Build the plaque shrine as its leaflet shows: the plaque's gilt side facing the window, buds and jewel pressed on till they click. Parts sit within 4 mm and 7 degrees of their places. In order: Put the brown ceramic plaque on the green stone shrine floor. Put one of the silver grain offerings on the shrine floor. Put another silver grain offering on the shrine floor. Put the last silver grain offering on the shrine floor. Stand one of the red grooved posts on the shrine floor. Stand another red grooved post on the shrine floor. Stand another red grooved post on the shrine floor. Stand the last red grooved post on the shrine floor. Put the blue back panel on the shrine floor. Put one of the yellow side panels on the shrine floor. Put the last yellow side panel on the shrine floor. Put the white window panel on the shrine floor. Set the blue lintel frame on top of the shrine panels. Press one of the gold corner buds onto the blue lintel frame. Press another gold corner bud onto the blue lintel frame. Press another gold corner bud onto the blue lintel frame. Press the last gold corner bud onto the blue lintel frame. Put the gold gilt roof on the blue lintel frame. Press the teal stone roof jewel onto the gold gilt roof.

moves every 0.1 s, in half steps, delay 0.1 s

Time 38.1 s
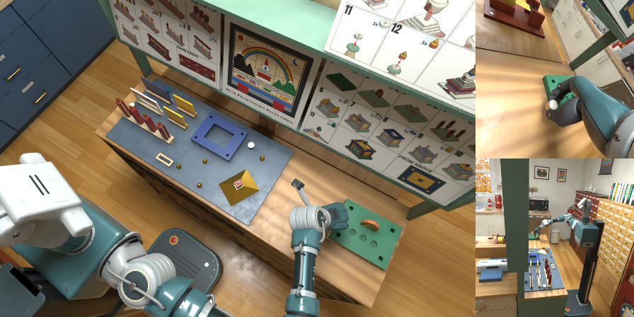C567 R558739296500600500597500525017t516530625i525563625m507563624r490543558l479541553e513676210

R554490457499546499500i498494498m499498500l500500499
R554492460499544499500
R554496463499540499500
R554500468500534500500
R551506474500530500500e512488531
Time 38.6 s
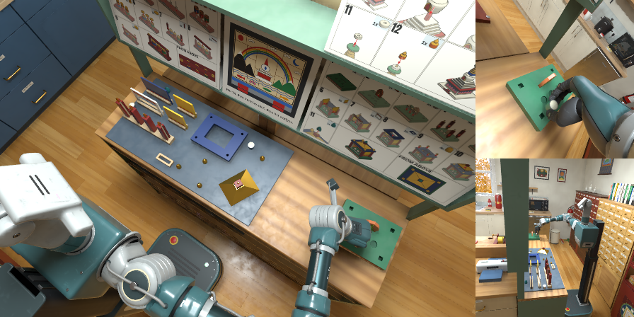C567 R573737286501600499599499484017t516530625i524563625m506563625r490543558l479541552e515675214

R546510483499522499500e514488532
R537514493499512499500e514492529
R527518501e511496527
R517518505
R507512507
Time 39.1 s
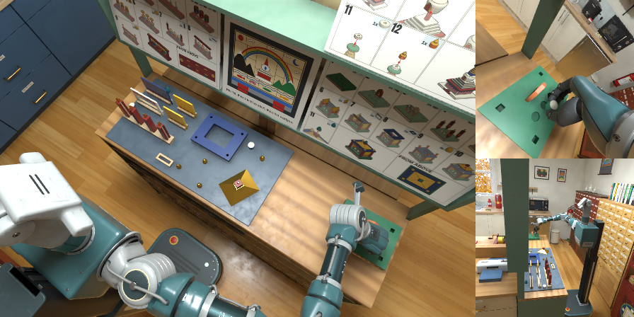C567 R585741282500600499595499468017t516530625i524563625m506563625r490543558l479541552e518673221

R502512504t500508498
R499508501
hold
hold
hold
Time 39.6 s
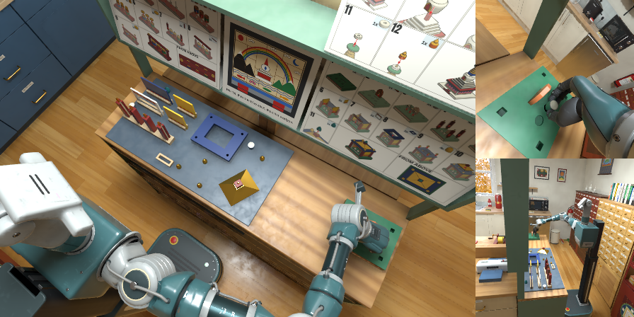C567 R586744283500600499595499468017t515530624i524563625m506563625r490543558l479541552e519673223

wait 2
R496502499
R497506497
R497506494
R497504497
R496502499
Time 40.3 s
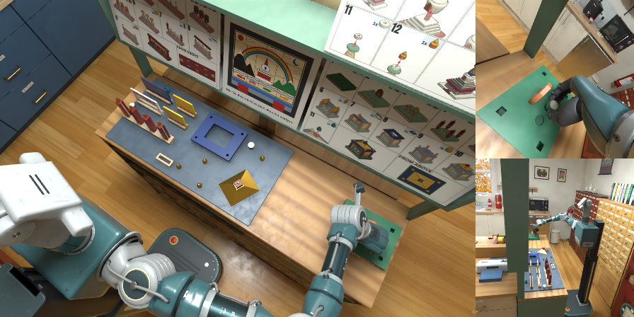C567 R586745283501600499595499469017t515530624i524563625m506563625r490543558l479541552e519673223

R497504500
R497504500
R497506500
R497506500
R496508499
